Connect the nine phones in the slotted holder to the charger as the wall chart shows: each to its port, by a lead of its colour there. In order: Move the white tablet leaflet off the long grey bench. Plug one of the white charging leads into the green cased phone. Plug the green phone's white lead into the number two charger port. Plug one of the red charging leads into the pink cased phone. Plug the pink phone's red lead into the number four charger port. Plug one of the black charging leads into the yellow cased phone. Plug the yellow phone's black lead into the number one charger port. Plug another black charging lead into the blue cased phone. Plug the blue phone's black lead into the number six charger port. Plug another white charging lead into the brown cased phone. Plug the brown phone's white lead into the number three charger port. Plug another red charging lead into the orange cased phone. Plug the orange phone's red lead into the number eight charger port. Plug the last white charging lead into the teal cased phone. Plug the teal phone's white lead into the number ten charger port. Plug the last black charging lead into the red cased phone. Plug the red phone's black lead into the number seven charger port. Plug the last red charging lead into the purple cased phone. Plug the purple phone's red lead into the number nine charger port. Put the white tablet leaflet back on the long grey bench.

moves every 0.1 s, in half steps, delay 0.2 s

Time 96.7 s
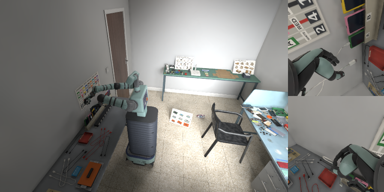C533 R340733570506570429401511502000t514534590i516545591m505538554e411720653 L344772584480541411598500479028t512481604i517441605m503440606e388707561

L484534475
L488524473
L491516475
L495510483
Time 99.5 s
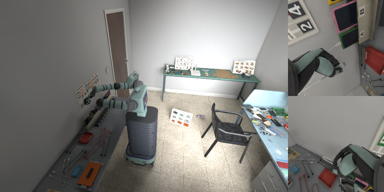C533 R340733571506570429401511502000t514534590i516545591m505538554e411721655 L339783577480542412598500478002t513470604i517454605m504455605e386714556

R510524590 L517512588497504498500
R514530608 L521518606498504496500
R516534615e506536612 L523520613498504496500
R514544601e512540594 L522530601497504498500
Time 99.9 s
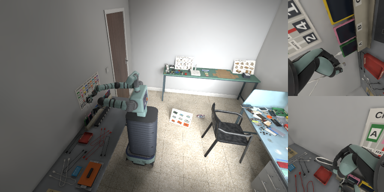C533 R342739589505570428401510503000t514534590i516545591m505538554e409729675 L342786595480542411597497476002t513470604i517454605m504455605e386719571

R512558578e517548572 L518548581498504499500
R507572549 L513564548500504497500
R504582521 L508578519
R502586504 L503586502502502501500
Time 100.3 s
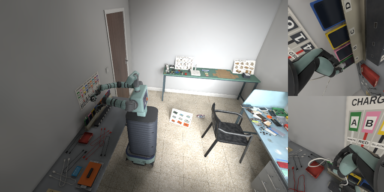C533 R344752607505569428401510502000t514534590i516545591m505538554e412738692 L346797613479540411597494475002t513470604i517454605m504455605e391733587

R502586497 L501586496
R504574498 L501572496
R503554500 L502554497
R503530500 L502532497
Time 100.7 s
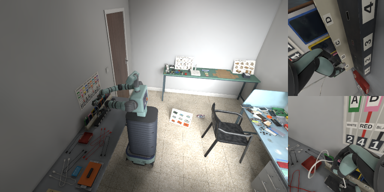C533 R344769607506570429401511502000t514534590i516545591m505538554e414747693 L346814614479540411597495475002t513470604i517455605m504455605e395745591

R504510498 L502512497
hold
hold
hold
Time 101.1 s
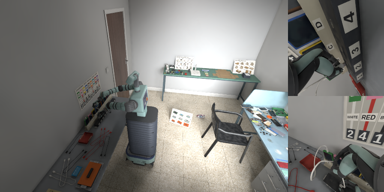C533 R344775607506570428401511502000t514534590i516545591m505538554e416752692 L346820614478540411596495474002t513470604i517455605m504455605e398753592

hold
hold
R500498497 L501496496
hold
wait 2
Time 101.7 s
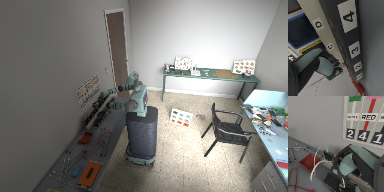C533 R344775607506570429401511502000t514534590i516545591m505538554e416752692 L345820614478541411596495474002t513470604i517455605m504455605e398753592

L505498497500504500500t503474487i499517492m500509495
R503496500 L505502497500506500500t503470484i499519490m500511494
L504504495500504500500
L502504497t503470484m499512494
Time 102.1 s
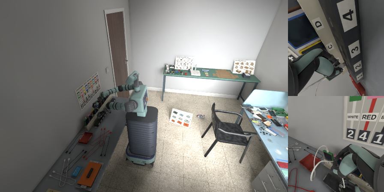C533 R344775607506570429401511502000t514534590i516545591m505538554e415752692 L346820613476540412596495472002t514469604i517455605m505455605e397752591

L502506497500500503500m497512493
L504508498501500506500
L504506498502500504500
Lt505469484m497513493
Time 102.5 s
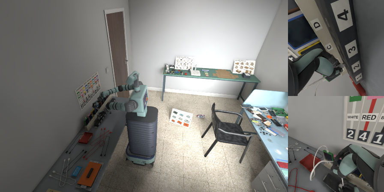C533 R344775607506570429401511502000t514534590i516545591m505538554e416752692 L345821613475540412596497471002t513469604i518455605m508455605e398754591

hold
hold
L503502500t507469483m503510495
L503498500
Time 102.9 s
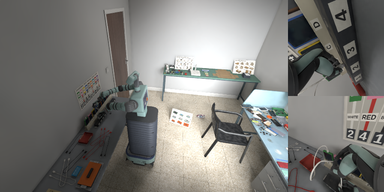C533 R344775607506570429401511502000t514534590i516545591m505538554e415752692 L346822613474540412596498471001t511470604i517455605m501456605e398754591

L503492500
L503490500m500512493
L501488498
L502488497m498513492
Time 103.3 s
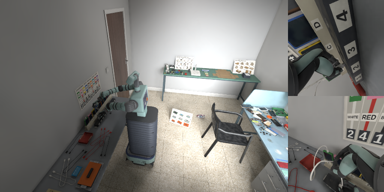C533 R344775607506570429401511502000t514534590i516545591m505538554e415752692 L346821613474540412596498471002t513469604i517455605m506455606e397753591

L504492498
hold
Lm500511494
hold
